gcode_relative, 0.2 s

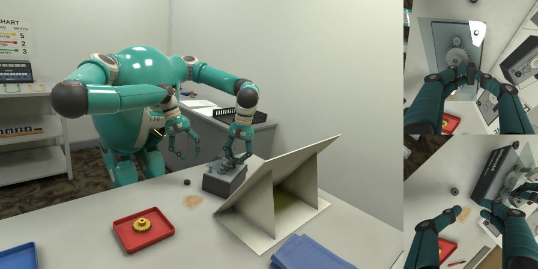R 404 -96 131, 37 24 -90, 67 60 44, 34, tips 0 -26 145, 12 25 147, -12 25 147. L 539 17 122, -3 0 -100, 98 19 -3, 9, tips 0 14 145, 12 -12 146, -12 -12 145. Base. Camera 936 -712 519, -58 74 -35, 76 64 9

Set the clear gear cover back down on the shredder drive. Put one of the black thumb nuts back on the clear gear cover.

T1 G91 G1 X0.0 Y0.0 Z0.0 A0.0 B0.0 C0.0 S33.4
T2 G91 G1 X-0.2 Y0.0 Z4.2 A0.0 B0.0 C0.0 S11.6
T2 M100 (thumb) 0.0 6.3 2.1
T2 M100 (index) 0.0 -6.7 1.6
T2 M100 (middle) 0.0 -7.2 1.7
